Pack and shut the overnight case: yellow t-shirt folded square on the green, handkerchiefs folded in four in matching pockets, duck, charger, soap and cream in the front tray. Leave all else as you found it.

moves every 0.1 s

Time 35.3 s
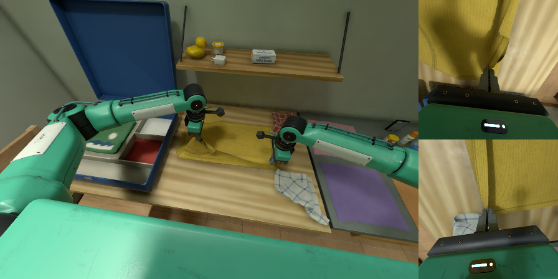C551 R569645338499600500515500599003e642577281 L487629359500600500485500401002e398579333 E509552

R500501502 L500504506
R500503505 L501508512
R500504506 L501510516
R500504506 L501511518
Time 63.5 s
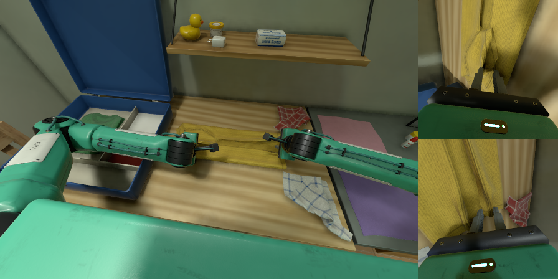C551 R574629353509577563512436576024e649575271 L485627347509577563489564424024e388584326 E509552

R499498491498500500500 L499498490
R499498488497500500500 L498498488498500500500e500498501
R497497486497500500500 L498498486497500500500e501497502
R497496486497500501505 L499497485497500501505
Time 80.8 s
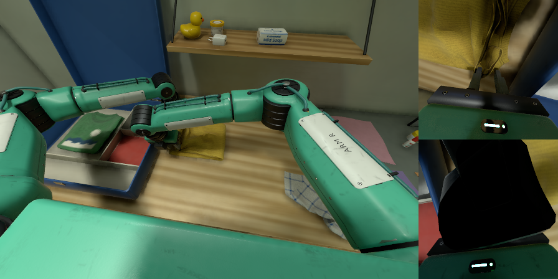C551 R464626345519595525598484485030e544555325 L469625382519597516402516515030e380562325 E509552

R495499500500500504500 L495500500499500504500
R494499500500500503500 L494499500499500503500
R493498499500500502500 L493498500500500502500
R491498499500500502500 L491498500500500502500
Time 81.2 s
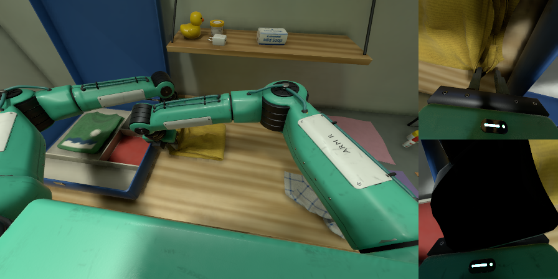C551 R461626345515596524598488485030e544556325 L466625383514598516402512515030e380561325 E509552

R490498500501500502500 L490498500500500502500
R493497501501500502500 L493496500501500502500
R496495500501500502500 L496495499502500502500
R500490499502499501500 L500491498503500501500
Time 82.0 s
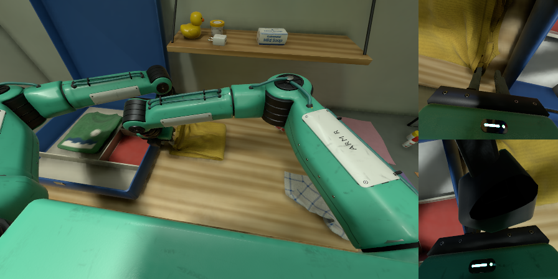C551 R459617345512594532599492485030e544551325 L465617382511597523401507514030e378558324 E509552

R505483497504500500500 L506484497504500500500e499492500
R503490497 L503489498503500500500
hold
hold
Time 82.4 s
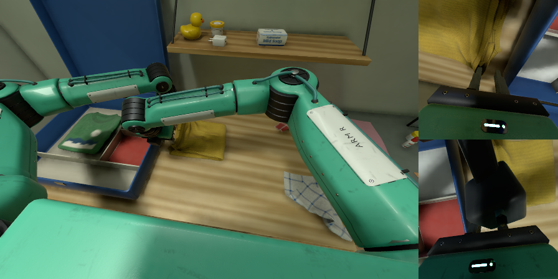C551 R460614344512593534599493485030e545548325 L466614382511596526401507515030e377556324 E509552

hold
hold
hold
R512497497501500501500 L511497497
R523495497501500502507 L522495495501500502507
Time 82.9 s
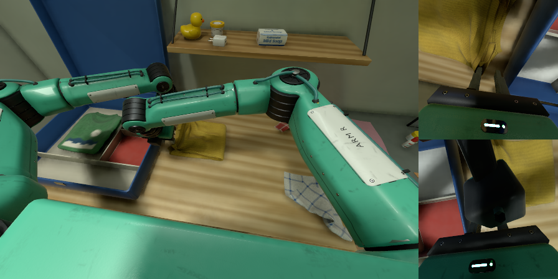C551 R462614344512593535599493485030e548548326 L467614381511596526401507515030e379556325 E509552

R530494497501500503500 L530493494501500503500
R532494496501500503500 L531493493501500503500
R532494496501500502500 L531493494501500502500
R531494495501500502507e534495500 L531494494501500502507
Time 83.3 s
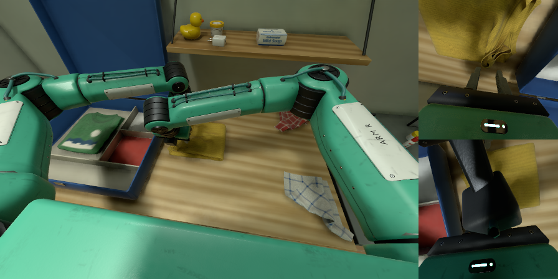C551 R473612343508593536599497485037e562547327 L478612379507596527401503515037e388555332 E509552

R530494495e533494498 L531495494501500502500
R530496495500500502500e532495497 L532497494501500502500e529497514
R530501495499500503500e535501496 L531501494499500503500
R531504496498500503500e537504495 L531502495498500503500
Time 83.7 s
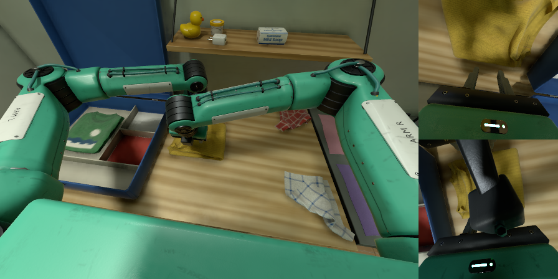C551 R487609341504593537599501485044e576544326 L493609377504596528401500515044e401553338 E509552

R533509495497500503500e539511493 L531510494497500503500
R533511496497500503500e538511492 L530512494497499504500
R532514496497500503500 L530515493496499504500
R529513497497500503500 L529514494497500503500
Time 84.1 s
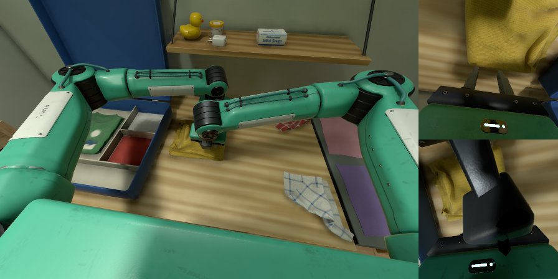C551 R501616340500594533599505485044e592549322 L506616375498597523401495514044e416555343 E509552

R526514496497500503500 L525514494497500503500
R520510497497500503500 L520508496497500503500
R511505498498500502500 L512504498
hold
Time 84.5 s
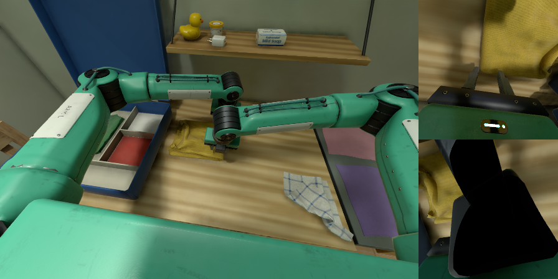C551 R509620339496596529598509485044e603553318 L514621373494598519401491515044e426558345 E509552

R499499499 L499499499500500500500
hold
hold
hold
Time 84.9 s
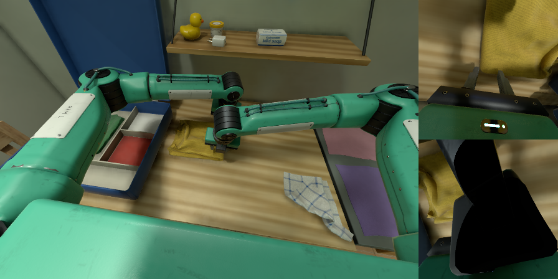C551 R510620339496596529598509485044e603553318 L514621373494598518401491515044e427558345 E509552

R500504499 L500503500
R500509499 L500508500
R500512499 L500511500
R500512499499500500500 L501512499499500500500
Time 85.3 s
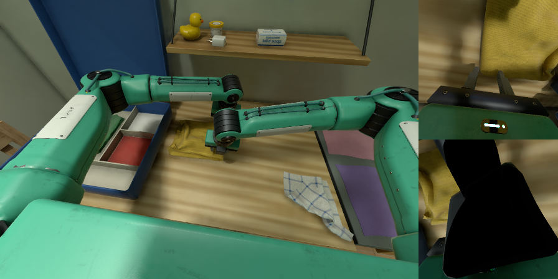C551 R510624339496596528598509485044e603555318 L514624374494598518401491515044e427560345 E509552

R500512499e501506500 L501512498
R501513499e500505500 L501512498
R501512499 L500512499
R500510499 L500511500500500500500
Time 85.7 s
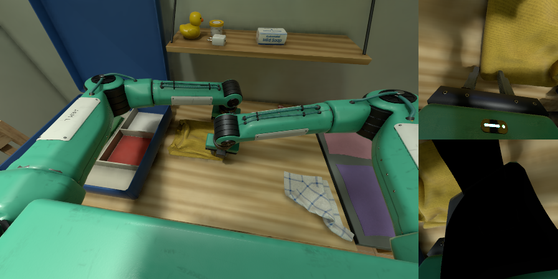C551 R510629339496596528599508485044e603557318 L515629373494598518401491515044e428562344 E509552

R500509499 L500510499
R500507500499500500500 L500507499
R500504499
L500501499
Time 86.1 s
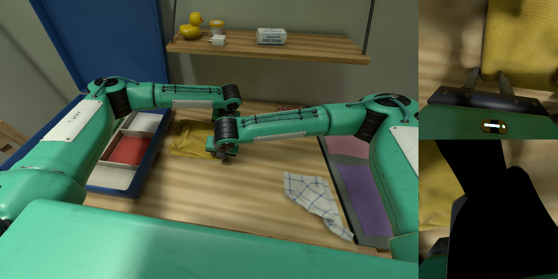C551 R510632339496596527598509485044e602559318 L515632374494598517401491515044e428564344 E509552

L500501499499500500500
R501501500500500500500
hold
R500501499500500500494 L500501499500500500494
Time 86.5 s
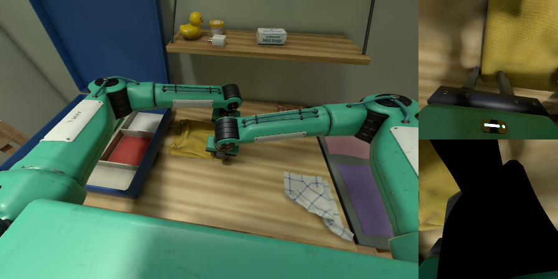C551 R510632339495596527598509485044e603559318 L515632374494598517402491515044e429564344 E509552

L499501499500500499500
R500501500500500499491 L499501499500500499492
R499501500 L498501500500500499500
R499502499500500498495 L498502499500500499493
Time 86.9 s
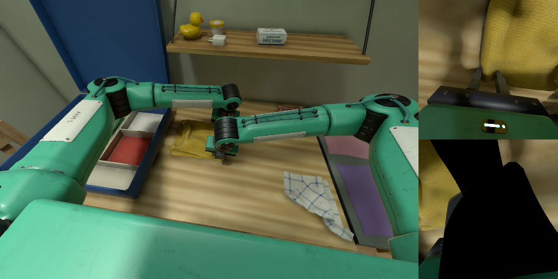C551 R509632339495596527599509485029e602559318 L515632374494598517401492515031e428564344 E509552

R499502499 L498502499
R499502499500500499492 L498502499500500499493
R499502499499500499500
R499503500499500499493 L498503499499500499493
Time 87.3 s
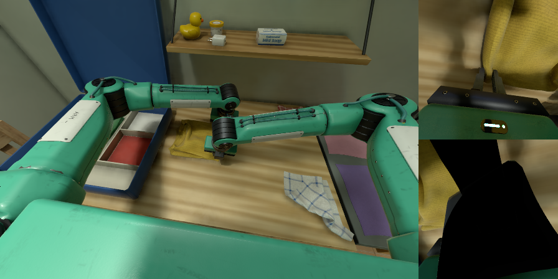C551 R509632339496596527599508485018e601559319 L514632374495598517401493515018e427564344 E509552

R499503500 L497503499
R499503499500500498495 L497503500500500499494
R499503500 L497503500
R499503500499500499495 L497502501
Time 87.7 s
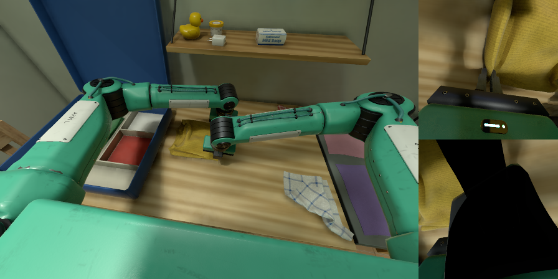C551 R508631340498596527599507485009e600559320 L513632374497599517401494515008e425565344 E509552

R499504499499500499495 L497503501499500499500
hold
hold
hold
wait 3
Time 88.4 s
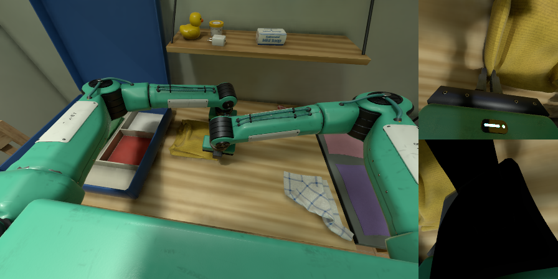C551 R508631340498596527599506485007e599559320 L513632374498599516401495515008e425565344 E509552

R497493498503500497500 L496492499504500498500
R494481497507500495500 L493480498508500496500
R491475496509500495500e483480507 L491473496509500495500e479485498
R491472495508500495500 L491470495508500495500
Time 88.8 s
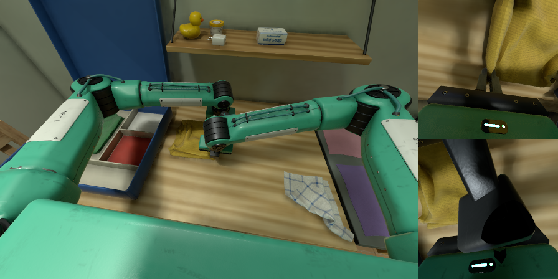C551 R506625338503594534599502485007e595554321 L511625373502597524401499515008e419561343 E509552

R491472494508500496500 L490471495507499497500
R490473494507499498500 L489473495507499498500
R489475493506499498500 L488476494507499498500
R488475492506499498500 L486477493507498499500
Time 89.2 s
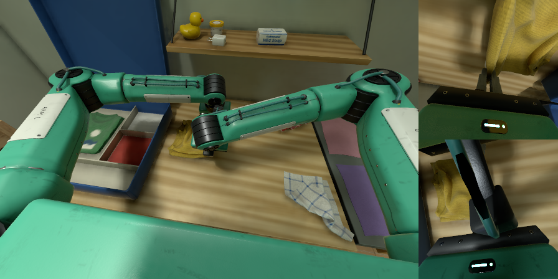C551 R501614336507590544599499486007e588547324 L506614371506594535401501514008e410556341 E509552

R487476492506498498500 L484477494506498499500
R487477493506498498500e484482503 L483476494505498498500
R486477493504497498500 L483476495503497498500
R485477493501497498500 L483478494501497499500
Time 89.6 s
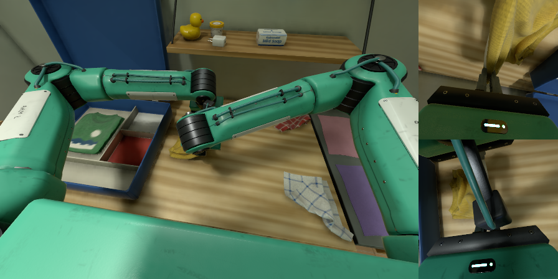C551 R496605334507586551599498490007e580540325 L499604369507591542401503510008e403551339 E509552

R484478493500496498500 L483479495500496499500
R483478493500496498500 L482478496500496498500
R485478493500496498500 L482478495500496498500
R487478494500496498500 L483478495500496498500
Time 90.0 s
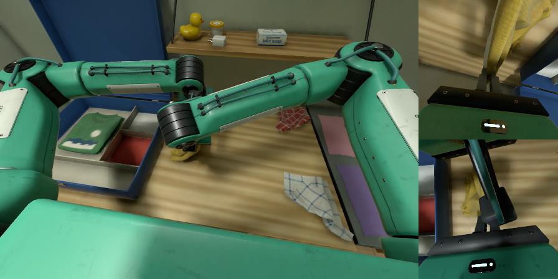C551 R489595331507586551600495495007e573535325 L491595367507590542400506505008e395547335 E509552

R490478496500496498500 L483480495499496498500
R493478496499496498500e494485497 L483480496499496498500
R497477497499494497500 L484479496499494498500
R499476497499492496500 L484477495498492497500
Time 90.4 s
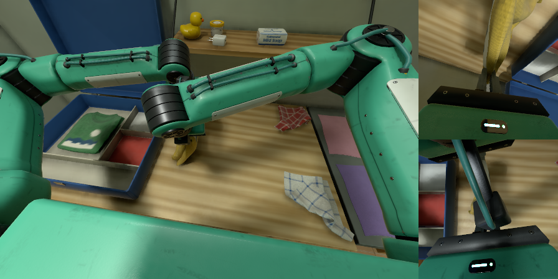C551 R485587330507586551600492501007e571528324 L484587365508591542400509500008e388544331 E509552

R501475498498491496500 L485476495498491496500e488490491
R501476498498491496500 L486476496498490496500e487489491
R501477498498490495500 L487475496497490496500
R501477497497490495500 L488476495497490496500
